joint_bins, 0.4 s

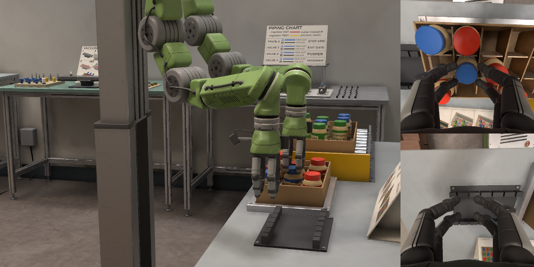R joints 41 -14 40 75 136 125 11, 364 -442 61, 0 0 -100, 9 100 0, 24, tips 19 -20 146, 18 20 146, -18 20 146, -18 -20 147. L joints -43 13 23 57 142 116 89, 422 -126 43, -2 1 -100, 10 99 0, 36, tips 19 26 146, 18 -26 146, -18 -26 146, -18 25 146. Torso joints 847. Base. Camera 454 -1881 474, -17 97 -19, 99 17 -1

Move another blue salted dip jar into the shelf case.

128 128 128 128 128 128 128 49 128 128 128 128 128 128 128 128 128 128 128 128 151 92 165 156 102 172 79 90 128 127 128 128 128 128 128 129 129 128 128 128 128 128 128 128
